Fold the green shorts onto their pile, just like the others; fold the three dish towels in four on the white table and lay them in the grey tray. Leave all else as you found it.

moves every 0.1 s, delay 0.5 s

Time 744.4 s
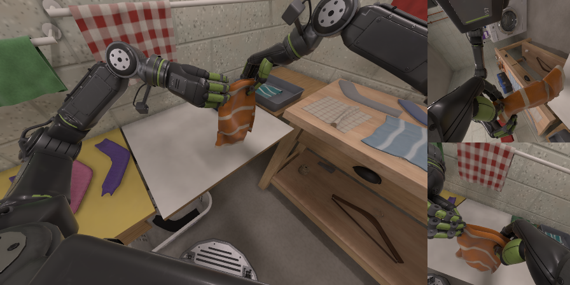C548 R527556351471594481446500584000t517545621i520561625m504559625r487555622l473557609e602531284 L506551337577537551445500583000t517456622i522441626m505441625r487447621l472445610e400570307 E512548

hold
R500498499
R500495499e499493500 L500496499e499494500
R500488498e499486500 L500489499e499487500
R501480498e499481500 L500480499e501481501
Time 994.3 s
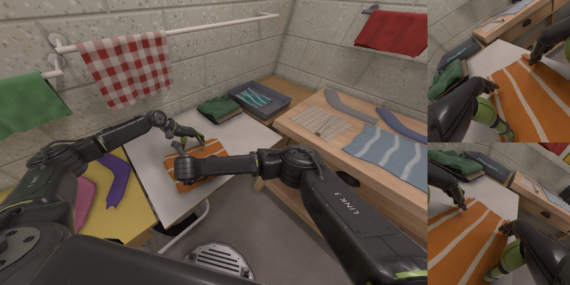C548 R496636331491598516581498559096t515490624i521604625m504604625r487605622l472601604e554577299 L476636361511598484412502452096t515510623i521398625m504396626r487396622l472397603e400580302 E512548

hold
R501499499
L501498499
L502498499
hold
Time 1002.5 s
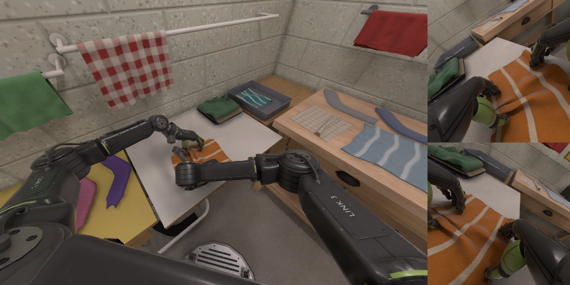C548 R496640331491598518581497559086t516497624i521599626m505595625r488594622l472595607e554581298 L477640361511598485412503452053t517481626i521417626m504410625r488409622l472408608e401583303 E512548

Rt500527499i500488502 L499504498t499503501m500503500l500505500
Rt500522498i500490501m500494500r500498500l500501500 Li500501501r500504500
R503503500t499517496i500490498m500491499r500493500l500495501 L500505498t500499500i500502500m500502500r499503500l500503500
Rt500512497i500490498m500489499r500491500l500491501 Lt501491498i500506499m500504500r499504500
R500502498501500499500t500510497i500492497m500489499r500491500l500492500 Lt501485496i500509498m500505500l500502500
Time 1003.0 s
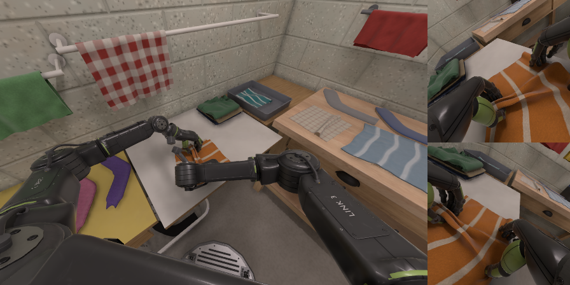C548 R496640331491598518581496559081t516500624i521602625m504590625r488589622l473587610e553580298 L477640361513598486412505453021t516466622i521434624m504428624r488427621l472427609e400583302 E512548

R499502498t500511497i500490498m500487499r500488500l500490499 L498505497499500500500t501485496i500508498m500505500r500503501l500502500
R500503498t500509497i500491498m500489499r500489500l500491499 Lt501489496i500507498m500505499r500504501l500503500
Rt500508498i500492499m499490499r500490500l500492500 Lt501491497i500507498m500505499r500501500l500504500
R500503498t500506499i500494499m499492499r499492500l500494500 Lr500502500
Ri500495500m500494500r499492500l500495500 Li499507498m500503500r500502500l501503500
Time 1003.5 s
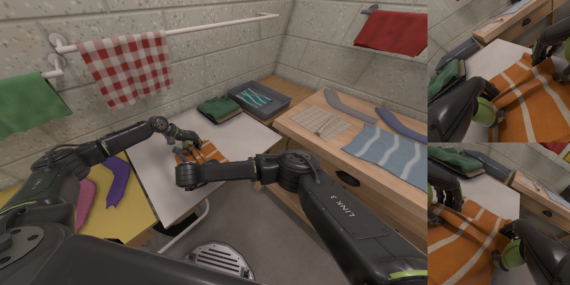C548 R496640331492598519581495559034t516531622i521581626m505581624r488585622l473586610e553581298 L477640361513598487412505453018t516468622i521436624m504434624r488435621l472434609e400584302 E512548

Rt500505499i500496499m500494499r500497500l500495500 Lt500490497i499508498m500503500r500501500l501502500
Rt500505499i500496499m500494499r500497500l500496500 Lm500503500l500502500
R500503498500500500500t500506498i500496499m500494499r500498500l500496500 Lt500489496i500509497m500504499r500501500l500502500
Li500510497l500502500
R500503498t500506498i500496499m500494499r500498500l500497500 Lt500489495l500502500
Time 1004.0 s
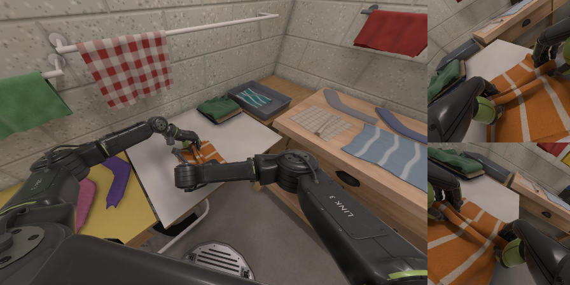C548 R496640331493598520580493559009t517544619i521568624m504566623r488573621l473573609e552580298 L477640361514598487412506453002t517458620i521442624m504440623r488438621l472439609e400584302 E512548

Lm500504499
R500504498t500506498i500496499r500498500 Lt500488495i499511496
Rt500506498m500494499
R500503497i500495499 Lm500504499
Rt500507497l499499500 Ll500501500
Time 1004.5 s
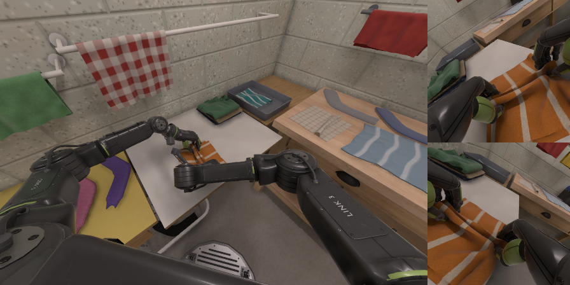C548 R496640331494598520580492559002t517546619i521564623m504563624r488568621l473566609e552580298 L477640361514598487412506453001t517458621i521442625m504441624r488438621l473442609e400584302 E512548

Rm501494499r500499500
Rm501493499
Rt500508497i500495499r500499500l500499500 Lm500504499
Rr500499500
Ri499494499
Rm500493498l500499500
Rt500509496r500499500
Ri500494498l500499500
Lt501487495
R499501498 L498502498499500500500
R499496498r500499500e502502499 L498497498500499499500
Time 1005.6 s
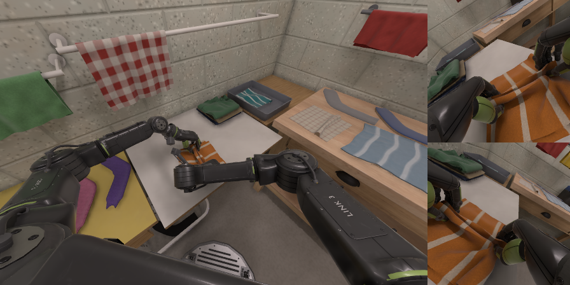C548 R496640331494598520580492559001t517546620i520563624m504561624r488564621l472562609e552580298 L477640361514598487412506453001t517458621i520442625m504442624r488439621l472444609e400584302 E512548

R500490498499499502500m500493498e504500500 L498491498m501505499
R501485498499499502500i500494498m500493498l500499500e506497501 L499485499501499498500i500512496r500501500
R502482499t500510496r500499500 L500481499502499497500l500501500
R502482498499499501500 L500481499502499497500t501486494m500505498
R501481499i500493498m500493498 L500480499502499498500r500501500
R501480499499500501500r500499500l500499500 L500479500502499498500i499512496
R501479499499500502500t500511495 L500479500502499497500
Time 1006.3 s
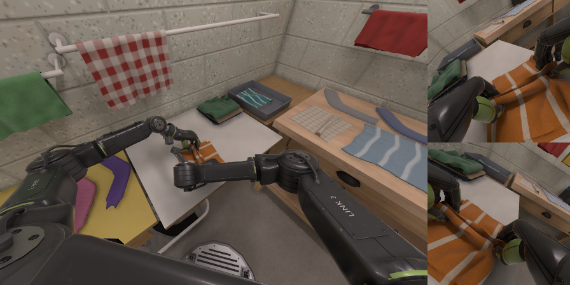C548 R496638330493598519580494560000t517546620i521563624m504560625r488563621l472561609e553581297 L477638361515598487413507452000t517458622i520442625m504443624r488439621l472444609e399583300 E512548

R501479499m501493497 L500479499501500497500m500505498r500501500
R501479499500499501500i499492498r500499500l500499500 L500478499502500497500l500501500
R501479498500499501500e502484504 L500478499502500497500t501485494i499513495m500505498
R502479498e502477505 L499479499502499497500r500501500
R501480499499500501500r500499500e501476505 L500480500502499497500
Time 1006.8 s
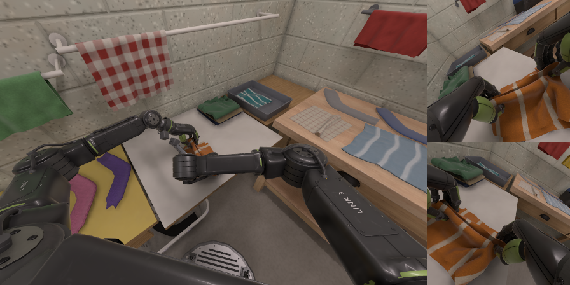C548 R496628330490598517579497561000t517546621i521563624m504559626r488562621l472560609e555576299 L476628361521597491414514451000t517458622i521442625m504443624r488440621l472445609e396580299 E512548

R501482499m500493497e501483503 L500481500502500498500
R501482498e500486502 L500482499501500498500r500501500
R502483498500500501500t500512495e501484502 L500483499501500498500
R502486498r500499500e501486501 L500486500502500498500
R501489498m500493497e500488501 L500489500r500501500
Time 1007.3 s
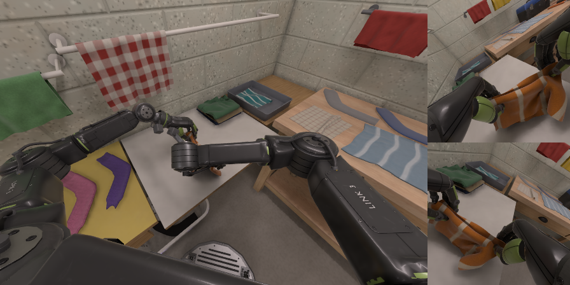C548 R496617330488598517579499562000t517546621i520563625m504559626r488561621l472559609e557568301 L476618361526596494415520451000t517458622i520442625m504443625r488442621l472446609e393577297 E512548

Ri500491497m500492497l500499500 L500493500
hold
Rm501492497r500499500 Lr500501500
hold
Rt500512495
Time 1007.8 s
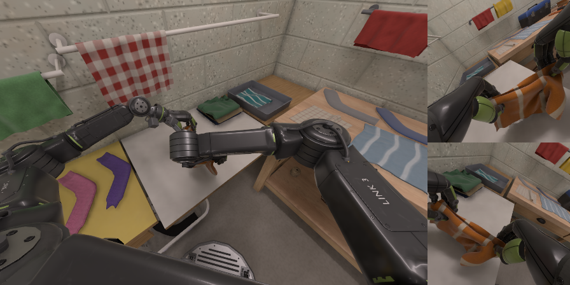C548 R497610330487598516579500562000t517547621i520563625m504559626r488560621l472559609e558560302 L476610361530595497416525451000t517458622i520442625m504443625r488443621l472446609e391576297 E512548

Lr500501500
hold
Rt500513494i500490497
Lr500501500
hold
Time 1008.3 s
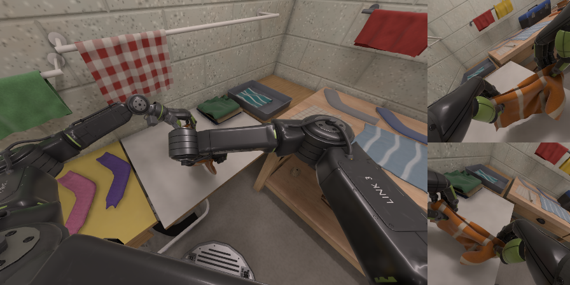C548 R496608330487598516579501562000t518546621i521563625m504558626r488559621l472558609e558557303 L476608361530595497416525451000t517458622i520442625m504443625r488444621l472446609e391574297 E512548

Rl500499500
Lr500501500
hold
hold
Lr500501500
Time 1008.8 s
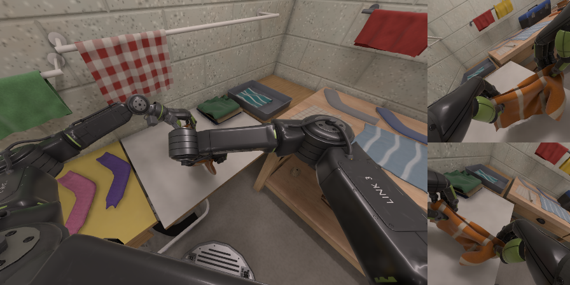C548 R496608330487598516579501562000t518547621i521563625m504558626r488558621l472558609e558557303 L476608361530595497416525451000t517458622i520442625m504443625r488445621l472446609e391574297 E512548

hold
hold
Lr500501500
hold
Lr500501500
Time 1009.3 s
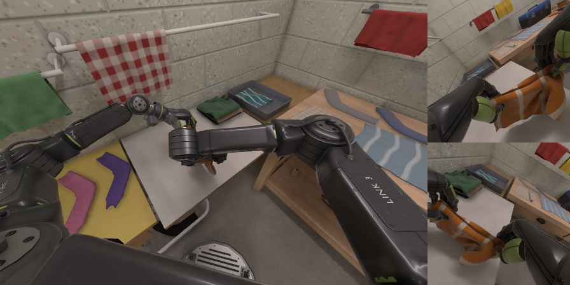C548 R496608330487598516579501562000t518547621i521563625m504558626r488558621l473557609e558557303 L476608361530595497416525451000t517458622i520442625m504443625r488446621l472446609e391574297 E512548

Lm500505498r500502499
hold
hold
Lt501484493m501505498
hold
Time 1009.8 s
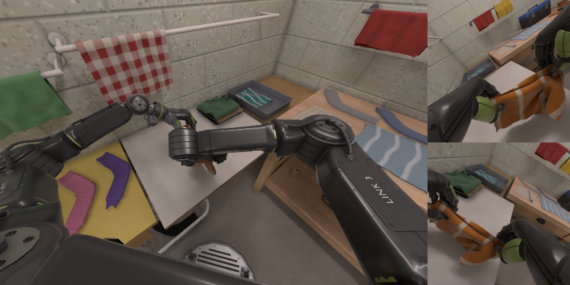C548 R496608330487598516579501562000t518547621i521563625m504558626r488558621l473557609e558557303 L476608361530595497416525451000t517458622i520442625m504443625r488447621l472446609e391574297 E512548

hold
hold
hold
hold
hold
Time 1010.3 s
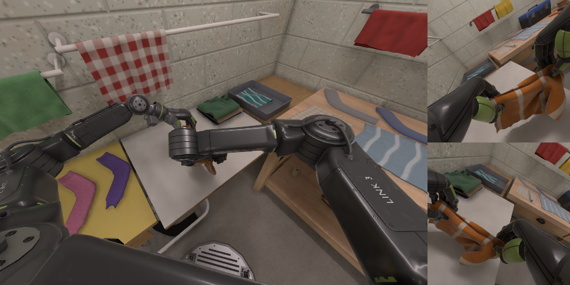C548 R496608330487598516579501562000t518547621i521563625m504558626r488558621l473557609e558557303 L476608361530595497416525451000t517458622i520442625m504444625r488448620l472446609e391574297 E512548

hold
hold
R504504500 L505504500
R507509503499500500500 L509508501
R514515508499500501500 L516515506
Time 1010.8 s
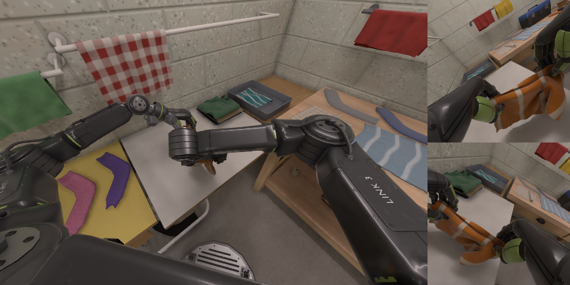C548 R496608330487598516579501562000t518547621i521563625m504558626r488558621l473557609e558557303 L476608361530595497416525451000t517458622i520442625m504444625r488448620l472446609e391574297 E512548

R522520514 L522520513
R530522520500500501500e525498497 L531522519e528512520
R536522524499500501500r500499500e529496496 L536522524
R540521526499500501500e531501494 L539521526
R541521526499500501500 L540521526501499500500
R539521525500500501500 L539521525
R536521524500500501500 L536521524
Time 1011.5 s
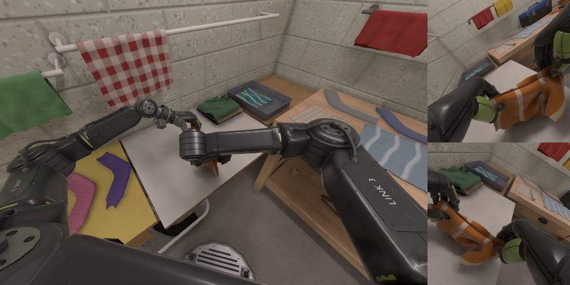C548 R501613333486598515579502562000t518547621i521563625m504558626r488558621l473557609e564560302 L481613364530595497416525451000t517458622i520442625m504444625r488448620l472446609e397578301 E512548

R531520520499500502500 L531519520501500499500
R525517516 L525517516
R518512511500500501500 L517512511
R512507507 L511507507
R506502503 L505502503
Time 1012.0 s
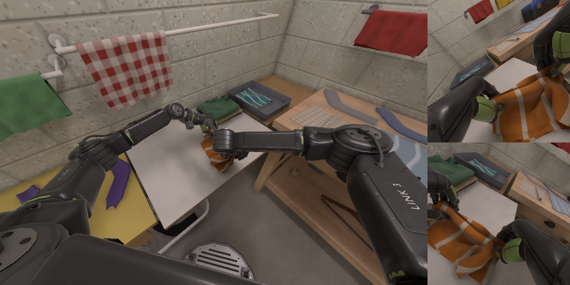C548 R520626346485598513579504562000t518547621i521563625m504558626r488557621l473557609e578561299 L500626377530595497416525451000t517458622i520442625m504444625r488448620l472446609e418585312 E512548

R502500500500500500500
hold
hold
hold
hold
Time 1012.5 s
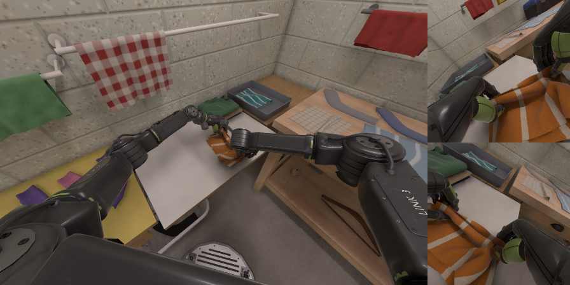C548 R533636356482598512578507562000t518547621i521563625m504558626r488557621l473557609e584565296 L514636387531595497417526451000t517458622i520442625m504444625r488448620l472446609e436588316 E512548

L500499498
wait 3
R500501499 L500501499
R500503499 L500503499
R500504499 L501503498501500500500
R500502499t499511495i499491497 L501501498
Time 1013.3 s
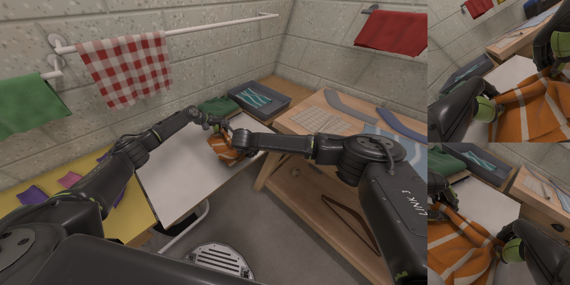C548 R534636356482598512578507562000t518547621i521563625m504558626r488557621l473557609e584565296 L514636387531595498417526451000t517458622i520442625m504444625r488448620l472446609e437588316 E512548

R501501499t499508497i499493498m500493497
R502500499t499507497i500494498m500494497 L500499499
R503499500501500500500t498501499i500495499m501497498r499502500l500502500
R503499500t498491502i500499500m501503499r499505501l500507500
R503499500t497479503i500507501m500512500r499513501l500511500
R503499500501500499500t497484502i500503500m500507500r500506501l500508500
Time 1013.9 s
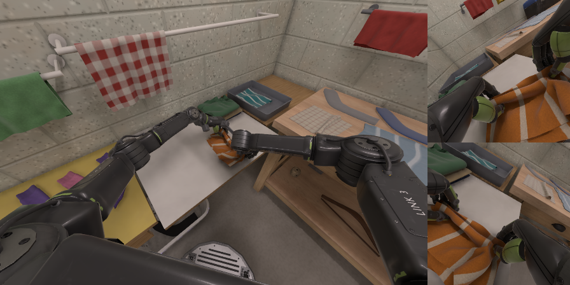C548 R534638356482598512578507562000t518547621i521563625m504558626r488557621l473557609e584566296 L514638387531595498417526451000t517458622i520442625m504444625r488448620l472446609e437589316 E512548

R503499500t499480501i500512500m500514500r500510500l500511500
R503498500t500494500i500503500m500503500r500503500l500505500
R503498500501500499500t500488500i500512500m500512500r500511500l500513500
R503499500i500508500m500508500r500509500l500509500
Rl500507500
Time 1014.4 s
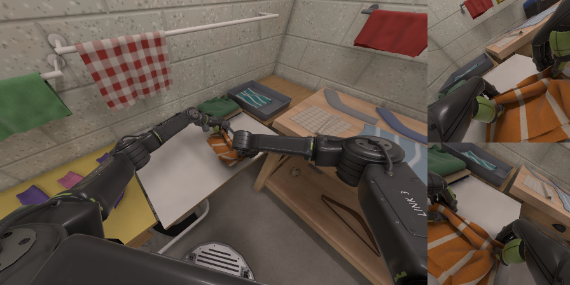C548 R535638357482598513578506562004t517541623i521562625m504559625r487561621l473561609e585566296 L514638387531595498417526451000t517458622i520442625m504444625r488448620l472446609e437589316 E512548

Rl500502500
hold
hold
R502495497t500498500i500501500m500501500r500502500l500502500
R504490495500501499500t500497500i500503500m500503500r500503500l500503500
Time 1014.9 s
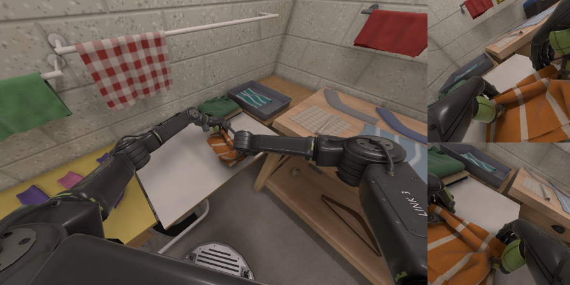C548 R536638358484598514578504562045t515517624i521577625m504577625r487577622l473580609e585566295 L514638387531595498417526451000t517458622i520442625m504444625r488448620l472446609e437589316 E512548

R505486495
R504485495501500500500t500497500i500503500m500503500r500503500l500503500
R501485494501500501500
R498486493501500501500t500498500i500502500m500502500r500502500
R496486493502500501500
R496488494502500501500
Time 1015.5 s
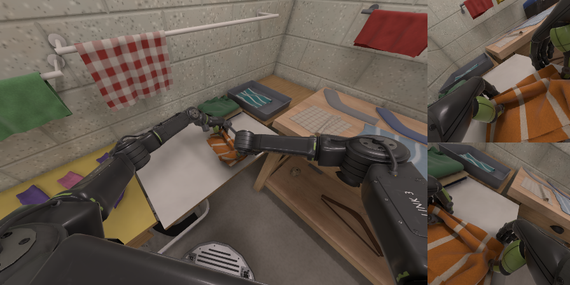C548 R537636357484598514579504562053t515513624i521580625m504581625r487581622l472584609e586565295 L514638387531595498417526451000t517458622i520442625m504444625r488448620l472446609e437589316 E512548

R497493496
hold
hold
hold
R490497498500499503500t500506500i500495500m500495500r500495500l500495500
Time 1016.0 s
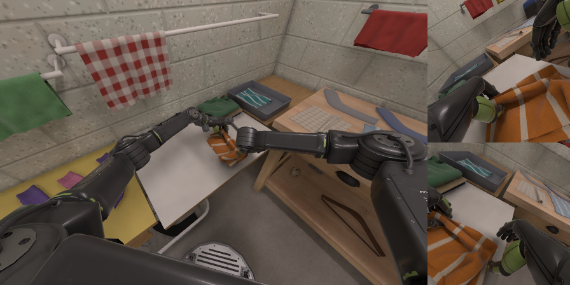C548 R537629354484597516579503562059t515510624i521584625m504584625r487584622l472587609e589561294 L514638387531595498417526451000t517458622i520442625m504444625r488448620l472446609e437589316 E512548

R480495498500498505500t500512500i500489500m500489500r500489500l500490500
R475495500500497505500t500512500i500488500m500488500r500488500l500489500
R475496502501497504500t500511500i500488500m500488500r500488500l500489500
R475498503501497504500t500510500i500490500m500490500r500494500l500490500
R475499505500496505500t500509500i500491500m500491500r500490500l500491500
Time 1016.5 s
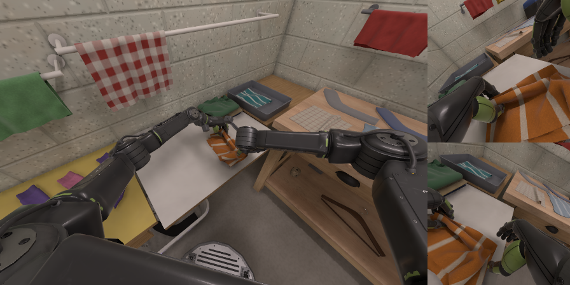C548 R536628354483597517579503562059t515510624i521584625m504584625r487584622l472586609e589560294 L514638387531595498417526451000t517458622i520442625m504444625r488448620l472446609e437589316 E512548

R473502508500496505500t500509500m500495500r500494500
R472505510500496504500t500504500i500495500m500495500r500494500l500494500
R475508509501497503500t500504500i500495500m500495500r500494500l500494500
R480510508501498503500t500504500i500495500m500495500
R489511504t501506498i500497499m500499499
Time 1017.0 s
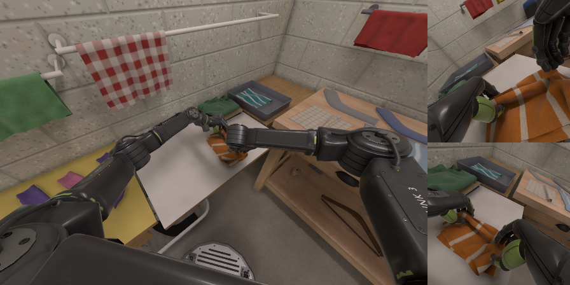C548 R522626355473595516575510566025t515527624i521567625m504566625r487569622l473569609e584561297 L514638387531595498417526451000t517458622i520442625m504444625r488448620l472446609e437589316 E512548

R497510499t500502500i500498500m500498500
R501510497t501506498i500496499m500498499
R502509496t501510497i500493498m500496499
R502507496t500499500i500501500m500500501
R504504494t499495502m500501501
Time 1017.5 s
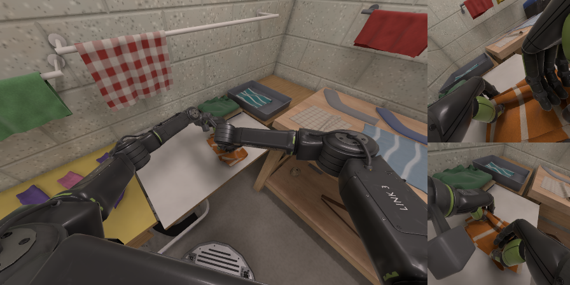C548 R509630360466593515570514570008t515535625i521558626m504558625r487559622l473560610e574565299 L514638387531595498417526451000t517458622i520442625m504444625r488448620l472446609e437589316 E512548

R507502490
R510501486
R512500483
R513500482
R512500483
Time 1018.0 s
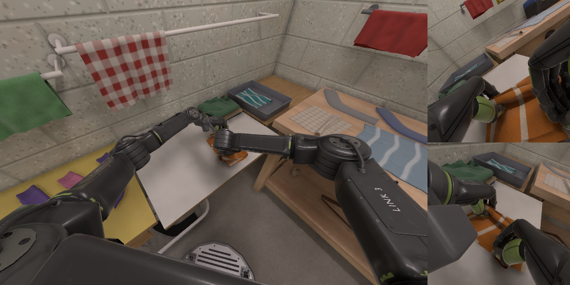C548 R509635359466593515570514570000t516542622i521554624m504556625r487558622l473560609e573568299 L514638387531595498417526451000t517458622i520442625m504444625r488448620l472446609e437589316 E512548

R510500484499500499500
R510500485498500497500
R510500485498501496500
R510500485499502496500
R510499485499502496500
